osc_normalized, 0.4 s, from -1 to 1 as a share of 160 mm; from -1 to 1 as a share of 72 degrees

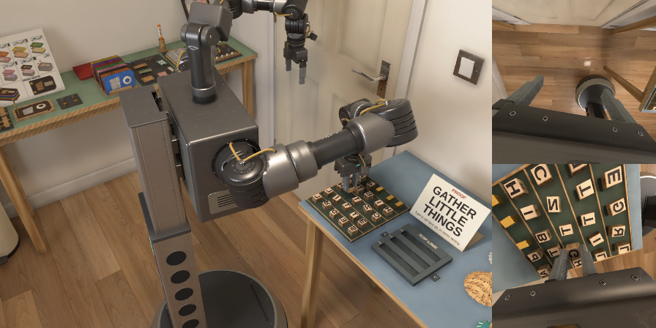R 494 -68 56, 0 0 -100, -100 -4 0, 23. L 524 427 225, 0 0 -100, 0 -100 0, 110. Base. Camera -189 -1001 1070, 25 73 -63, 93 -36 -4

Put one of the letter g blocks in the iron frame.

[0.156, -0.547, 0.034, -0.001, -0.002, 0.028, 1.00, 0.000, 0.000, 0.000, 0.000, 0.000, 0.000, -1.00, 0.000, 0.000, 0.000]
